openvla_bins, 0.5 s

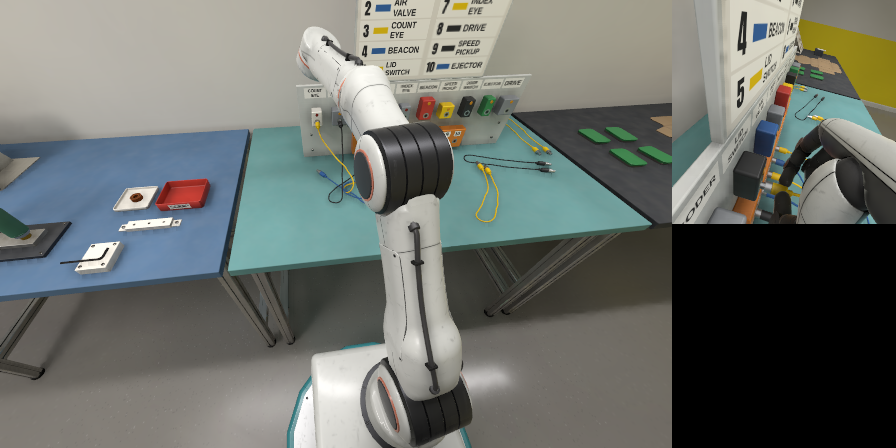R 92 -317 804, -1 33 94, 100 -2 1, 0, tips 24 51 154, 28 80 157, 9 64 89, -14 60 80, -31 59 72. Base. Head -8 49. Camera 1386, 0 -66 -75

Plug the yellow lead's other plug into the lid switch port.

128 128 128 128 128 128 0 128 128 128 128 128 128 128 128 128 128 128 128 128 128 128 128 128 128 128 128
